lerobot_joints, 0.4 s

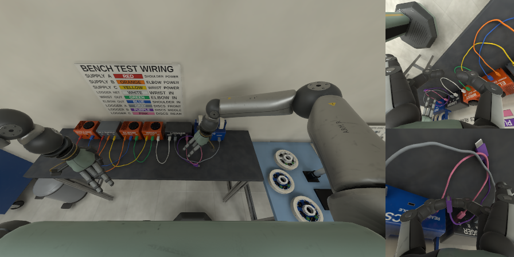R joints 89 21 -112 96 -58 -8 40, 523 -38 61, 11 14 -98, -56 83 5, 5, tips 0 -14 129, 23 90 139, 0 9 129, -23 93 137. L joints 120 93 -125 130 -79 2 -19, 347 390 162, 5 -17 -98, 82 56 -6, 19, tips 0 19 129, 23 -101 131, 0 -17 130, -23 -102 129. Torso joints 842. Base. Head 0 51. Camera 131 2 703, 63 0 -78, 0 -100 0
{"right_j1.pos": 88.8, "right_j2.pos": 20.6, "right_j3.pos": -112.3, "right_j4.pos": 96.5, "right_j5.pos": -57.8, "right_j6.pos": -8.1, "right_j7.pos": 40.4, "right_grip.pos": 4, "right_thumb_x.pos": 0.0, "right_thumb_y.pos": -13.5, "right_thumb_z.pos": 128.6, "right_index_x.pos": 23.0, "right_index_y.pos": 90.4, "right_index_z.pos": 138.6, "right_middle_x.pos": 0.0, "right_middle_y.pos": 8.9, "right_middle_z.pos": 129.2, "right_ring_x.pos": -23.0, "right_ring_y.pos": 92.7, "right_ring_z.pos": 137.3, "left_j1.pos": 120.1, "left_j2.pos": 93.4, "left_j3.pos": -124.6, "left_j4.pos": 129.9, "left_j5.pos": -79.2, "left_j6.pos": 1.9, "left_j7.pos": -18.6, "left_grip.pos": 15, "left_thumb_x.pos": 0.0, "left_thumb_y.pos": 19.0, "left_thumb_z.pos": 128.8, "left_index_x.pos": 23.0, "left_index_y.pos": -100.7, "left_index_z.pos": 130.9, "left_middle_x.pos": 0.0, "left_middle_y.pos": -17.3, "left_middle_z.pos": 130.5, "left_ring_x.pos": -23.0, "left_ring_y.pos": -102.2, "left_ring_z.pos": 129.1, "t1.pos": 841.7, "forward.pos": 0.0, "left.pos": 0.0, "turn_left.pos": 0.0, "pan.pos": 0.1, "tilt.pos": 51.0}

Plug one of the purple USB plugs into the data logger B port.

{"right_j1.pos": 90.1, "right_j2.pos": 20.9, "right_j3.pos": -111.2, "right_j4.pos": 97.7, "right_j5.pos": -59.4, "right_j6.pos": -7.2, "right_j7.pos": 41.5, "right_grip.pos": 0, "right_thumb_x.pos": 0.0, "right_thumb_y.pos": -4.8, "right_thumb_z.pos": 123.6, "right_index_x.pos": 23.0, "right_index_y.pos": 80.1, "right_index_z.pos": 144.1, "right_middle_x.pos": 0.0, "right_middle_y.pos": -3.9, "right_middle_z.pos": 122.1, "right_ring_x.pos": -23.0, "right_ring_y.pos": 81.2, "right_ring_z.pos": 143.9, "left_j1.pos": 120.1, "left_j2.pos": 93.3, "left_j3.pos": -124.6, "left_j4.pos": 129.9, "left_j5.pos": -79.2, "left_j6.pos": 1.9, "left_j7.pos": -18.6, "left_grip.pos": 15, "left_thumb_x.pos": 0.0, "left_thumb_y.pos": 19.6, "left_thumb_z.pos": 129.3, "left_index_x.pos": 23.0, "left_index_y.pos": -103.3, "left_index_z.pos": 128.4, "left_middle_x.pos": 0.0, "left_middle_y.pos": -17.1, "left_middle_z.pos": 130.6, "left_ring_x.pos": -23.0, "left_ring_y.pos": -102.3, "left_ring_z.pos": 129.1, "t1.pos": 841.7, "forward.pos": 0.0, "left.pos": -0.1, "turn_left.pos": 0.0, "pan.pos": 0.2, "tilt.pos": 50.9}
